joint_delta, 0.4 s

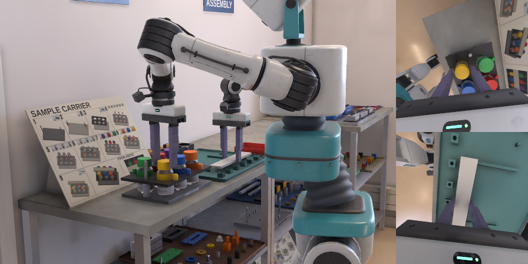R joints 91 87 -102 128 83 -81 -35, 319 -369 31, 0 0 -100, 97 -24 0, 43. L joints 112 19 -112 100 109 -73 140, 424 51 107, 0 0 -100, 91 -41 0, 54. Torso joints 358. Base. Camera -61 1422 446, 27 -95 -17, -96 -27 -2

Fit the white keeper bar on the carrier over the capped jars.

R590451523511579420553490 L538524513495538466468500 T499 B500500500
